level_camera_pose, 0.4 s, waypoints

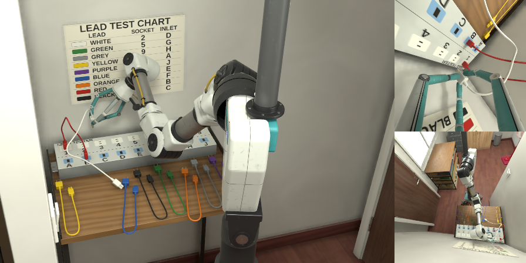R -350 1136 1759, -69 72 -9, -65 -66 -37, 16, tips 0 -8 195, 16 6 198, -16 6 198. Base. Camera 2116, 2 56 83, 100 -3 0
R412784690431572491435434463016t500500500i500500500m500500500 B500500500

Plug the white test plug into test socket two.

R402798688432572491434433465000t500503499i473497490m526494491 B500501500
